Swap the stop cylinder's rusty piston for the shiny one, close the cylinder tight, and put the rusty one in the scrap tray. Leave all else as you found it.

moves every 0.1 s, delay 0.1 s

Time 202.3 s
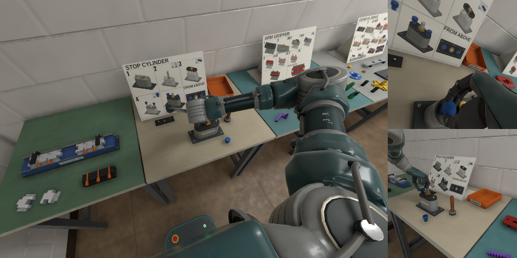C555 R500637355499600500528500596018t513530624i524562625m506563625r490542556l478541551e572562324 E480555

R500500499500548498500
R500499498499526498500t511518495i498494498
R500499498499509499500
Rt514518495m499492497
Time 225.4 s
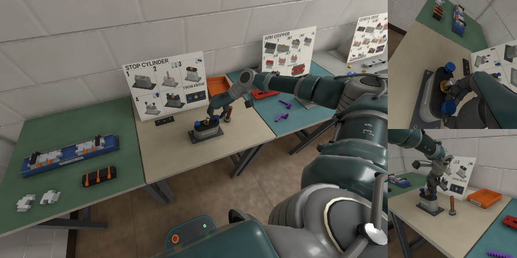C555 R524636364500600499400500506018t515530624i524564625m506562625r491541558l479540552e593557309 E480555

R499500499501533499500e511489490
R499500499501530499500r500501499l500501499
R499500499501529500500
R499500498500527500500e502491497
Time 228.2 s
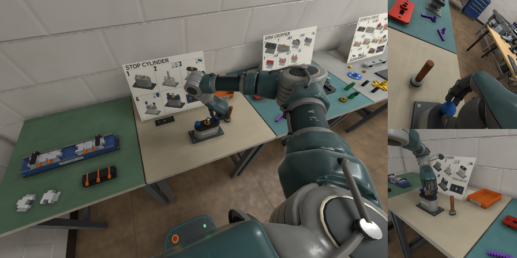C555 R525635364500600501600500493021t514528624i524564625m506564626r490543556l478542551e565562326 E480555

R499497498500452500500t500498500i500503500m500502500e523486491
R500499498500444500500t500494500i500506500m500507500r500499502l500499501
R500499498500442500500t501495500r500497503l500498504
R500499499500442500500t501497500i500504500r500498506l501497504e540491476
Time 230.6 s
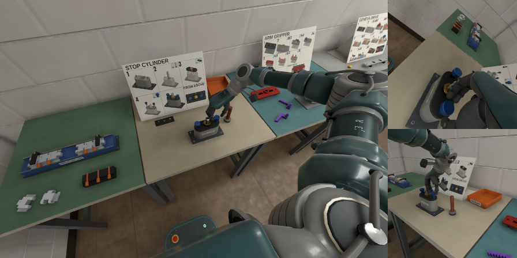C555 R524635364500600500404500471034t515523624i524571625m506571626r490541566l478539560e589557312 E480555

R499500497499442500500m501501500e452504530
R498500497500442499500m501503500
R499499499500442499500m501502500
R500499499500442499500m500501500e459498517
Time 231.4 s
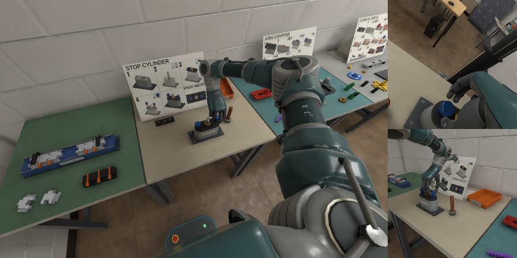C555 R524635364498600499532499405034t515523624i524571625m506572625r490541566l478539560e560558328 E480555

R500505499501480499500
R499503499501492499500
hold
hold
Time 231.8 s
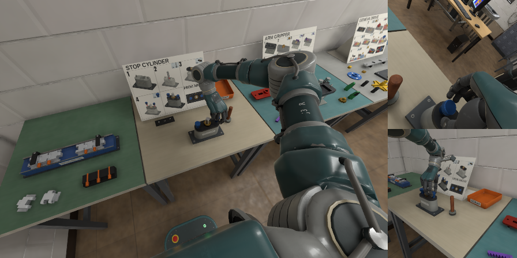C555 R524637364500600500563500422034t515523624i524571625m506572625r490541566l478539560e557556329 E480555

hold
Rt500503500i500497500m500497500
Rt500504500i500496500m500495500
Rt500504500i500496500
R500499499t500504500i500496500m500495500
Rt500504500i500496500m500495500
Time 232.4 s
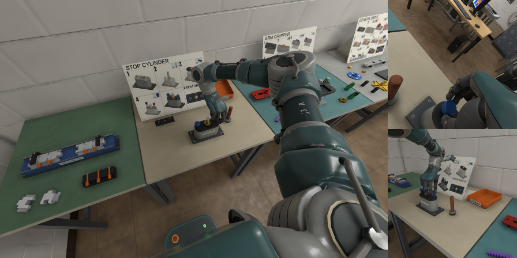C555 R524637364500600500563500422025t515526624i524567625m506567625r490541566l478539560e557556329 E480555

Ri500496500m500495500
Rt501500500i499500500m500499500
Rt501506498i499498499m500497498r500500499l501500499
Rt501513496i499495498m500495497r500500497l501500497
Rt501517495i499492498m500492497
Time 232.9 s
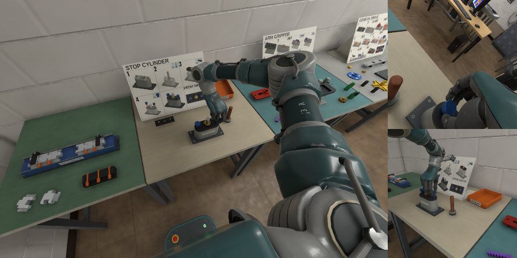C555 R524637364500600500563500422021t515529624i523565625m506564625r490541566l479539559e557556329 E480555

R499499498500505500500t501515496r500500497
R499499498500524500500i499492498r500500497l501500497
R500499498500544500500m499492497
R500499498500555500500r500500497e514510496
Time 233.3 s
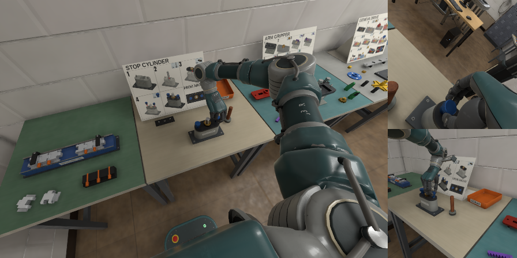C555 R524637364500600500545500411019t515530624i524564625m507564625r491541562l479539556e558557329 E480555

R499499498501557499500r499500497l500500498
R499499498501557499500e529504489
R499499498500557500500r500501497l500500498
R500499499500557501500e540500481
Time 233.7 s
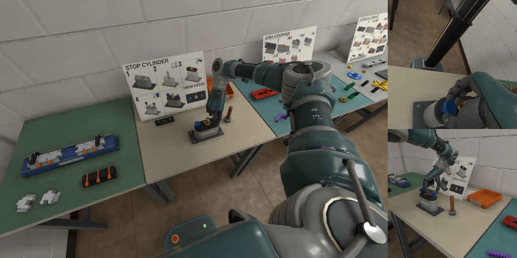C555 R524636364501600500468500405019t515530624i524564625m506563625r490540559l479539553e566560326 E480555

R500500499501557500500
R499499498501556500500t502515495r499501499l500501499
R499500499501557500500e542493469
R499501500500558499500
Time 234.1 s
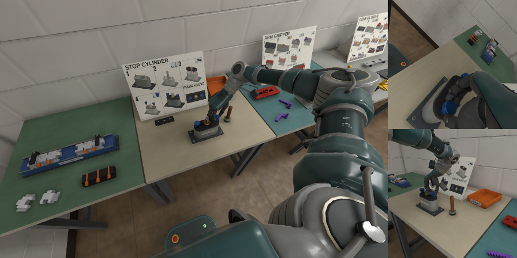C555 R524636364500600500410500456018t513530624i524564625m506564625r490542557l479540552e583559317 E480555

R499500499501555499500r500501499l500501499e530487474
R499500499501546500500
R499500499501537500500
R499500500500532500500e509490492
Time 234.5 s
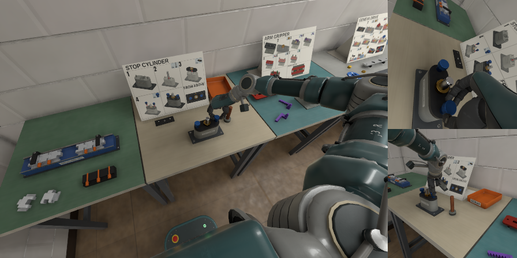C555 R524637365500600500403500525019t514530624i524564625m506563625r490542556l478541551e596554307 E480555

R499500500500530500500
R499500499500528500500e501487497
R499500499501527499500
R499500499500526499500
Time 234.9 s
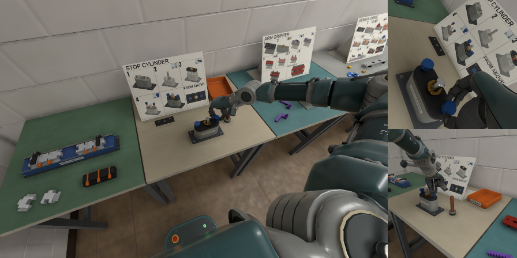C555 R524637364500600500421500561018t515529624i524563625m506562625r490542556l478541551e599550304 E480555

R499500499500526500500
R500500499500530500500
R500500500501535499500
R499500500501539499500
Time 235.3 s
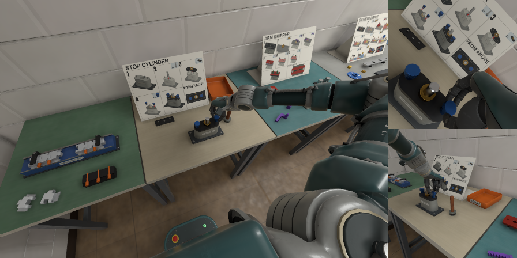C555 R524637364499600499450500587018t514529624i524563625m506562625r490542556l478541551e599551303 E480555

R499499500501546499500e483504519
R499500500500553500500
R499500500500557499500
R499499500500558499500e461507532
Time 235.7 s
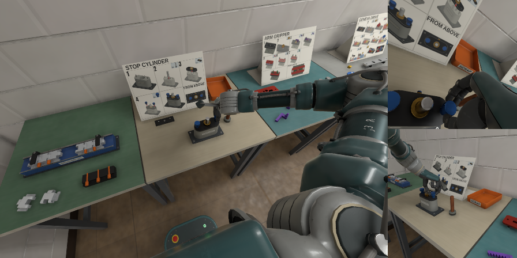C555 R524636364499600500503500600018t514529624i523563625m506562625r490542556l478541551e593553310 E480555

R499499500500558499500
R499500500500558499500t504516496m500495498l500501500e458508527
R499500499500558499500
R499499499499558499500
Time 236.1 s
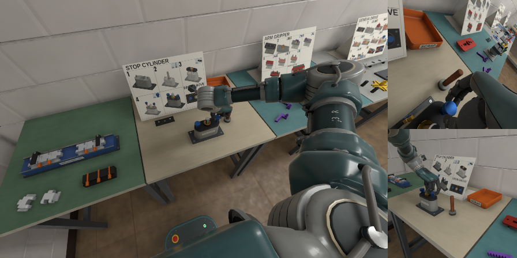C555 R524637365499600500574501568018t513529623i523562625m506562625r490542556l478541551e578556321 E480555

R499500499499558499500t506516496r500501500e467514514
R499500499499555499500
R499500498499537499500
R499500498499517500500
